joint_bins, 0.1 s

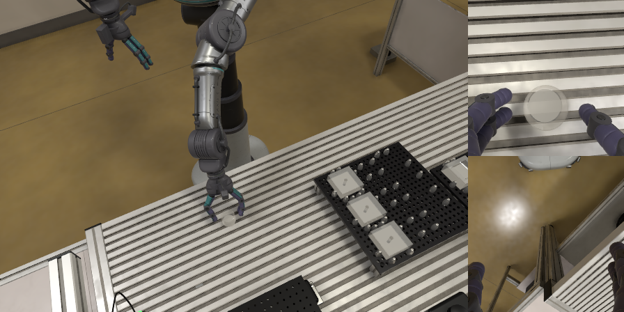R joints 141 3 39 97 -32 -56 -40, 326 -42 257, 0 0 -100, 0 100 0, 83, tips 0 -50 96, 8 49 97, -8 49 97. L joints 78 -12 -46 36 34 -28 126, 504 237 30, 39 30 -87, 59 -80 -1, 47, tips 0 29 96, 8 -29 97, -8 -29 97. Torso joints 429. Camera 777 429 679, -52 -29 -80, -36 93 -10

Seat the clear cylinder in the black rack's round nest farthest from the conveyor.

128 128 128 128 128 128 128 255 128 128 128 128 128 128 128 128 128 127 129 130 127 128 131 123 125 128 127 128 128 129 128 128 129 128 128
